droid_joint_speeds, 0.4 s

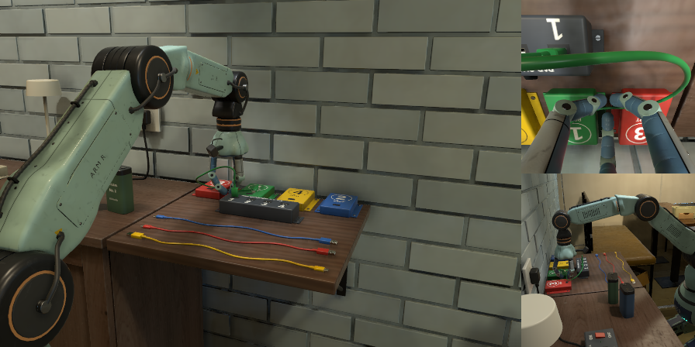R joints 9 30 59 2 78 -62, 608 -91 829, 0 0 -100, 61 79 0, 15, tips 0 -11 146, 10 6 147, -21 12 146. Torso joints 31. Base. Camera -418 -411 1159, 94 22 -26, 23 -97 1

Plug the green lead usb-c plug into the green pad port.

[0.00, 0.01, -0.02, 0.00, 0.01, 0.00, 0.96, 0.000, 0.014, 0.000, -0.014, -0.007, 0.000, 0.010, -0.005, 0.000, 0.000, 0.000, 0.000, 0.000]
